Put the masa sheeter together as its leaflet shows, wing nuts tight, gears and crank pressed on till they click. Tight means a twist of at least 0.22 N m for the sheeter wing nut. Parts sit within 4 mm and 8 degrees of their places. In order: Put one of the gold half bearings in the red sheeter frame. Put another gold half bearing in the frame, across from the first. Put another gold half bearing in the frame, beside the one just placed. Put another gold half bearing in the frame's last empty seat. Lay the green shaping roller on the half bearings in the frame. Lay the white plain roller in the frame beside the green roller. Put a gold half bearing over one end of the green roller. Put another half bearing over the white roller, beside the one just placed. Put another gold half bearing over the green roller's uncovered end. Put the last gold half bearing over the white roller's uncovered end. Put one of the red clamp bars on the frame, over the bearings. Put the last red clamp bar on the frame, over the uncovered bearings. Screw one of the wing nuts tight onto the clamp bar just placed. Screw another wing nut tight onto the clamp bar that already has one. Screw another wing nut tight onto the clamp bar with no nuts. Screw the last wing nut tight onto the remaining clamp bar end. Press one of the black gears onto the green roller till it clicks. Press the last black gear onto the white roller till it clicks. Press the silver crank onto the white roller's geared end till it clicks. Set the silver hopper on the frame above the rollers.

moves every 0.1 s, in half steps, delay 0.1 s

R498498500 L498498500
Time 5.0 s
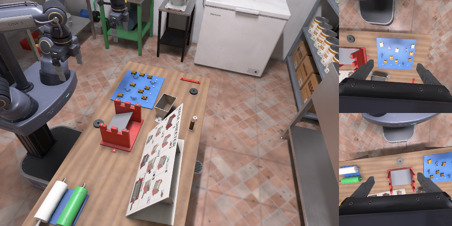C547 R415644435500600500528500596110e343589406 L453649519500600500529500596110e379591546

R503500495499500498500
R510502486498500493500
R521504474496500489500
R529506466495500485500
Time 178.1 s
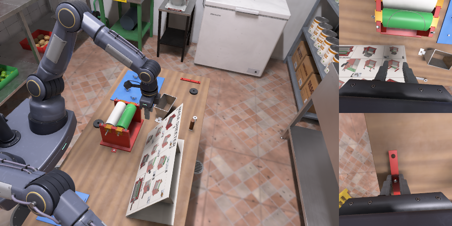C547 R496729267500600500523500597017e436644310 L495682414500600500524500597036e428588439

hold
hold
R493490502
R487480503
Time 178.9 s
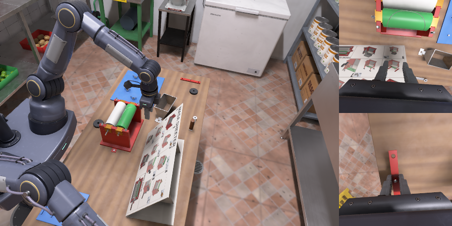C547 R491721268501600500523500597017e434633314 L495682414500600500524500597036e428588439

R461456517
R457462518
R454468522
R451472523e480454530
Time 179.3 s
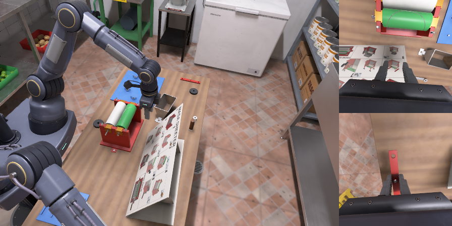C547 R483713272501600500523500597017e429620319 L495682414500600500524500597036e428588439

R451472523
R453472524
R451472525
R451474525
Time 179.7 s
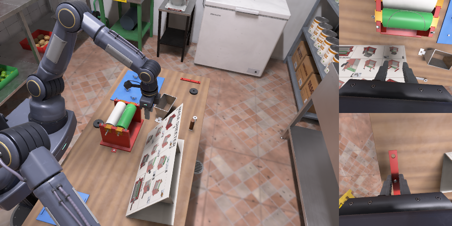C547 R472708277501600500523500597017e423610325 L495682414500600500524500597036e428588439

R451472523
R451470523
R453472524e470464524
R451472525e470466524
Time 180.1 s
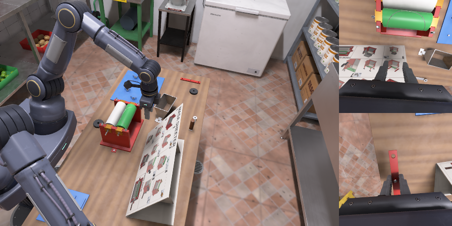C547 R462702282501600500523500597017e416600329 L495682414500600500524500597036e428588439

R451472525500502500500
R451472525
R451472525
R449472523
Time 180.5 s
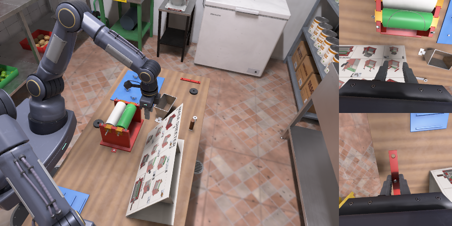C547 R452696287501600500524500597017e407592334 L495682414500600500524500597036e428588439

R451472523
R453474524
R458478521e465480518
R465480518
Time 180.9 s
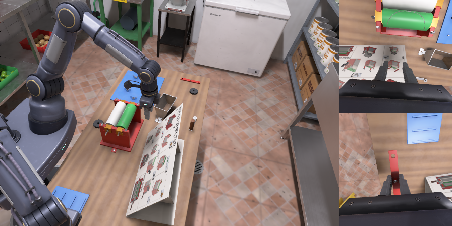C547 R442691292501600500524500597017e397586337 L495682414500600500524500597036e429588439

R474484514
R482490508
R491494504
hold
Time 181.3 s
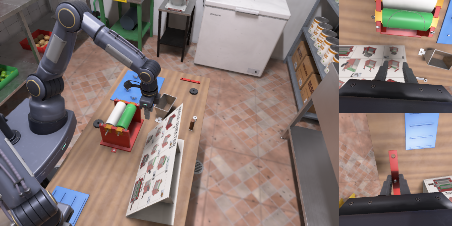C547 R438689294501600500524500597017e392584338 L495682414500600500524500597036e429588439

hold
hold
B500502500
B499508500
R498498501 B498517500
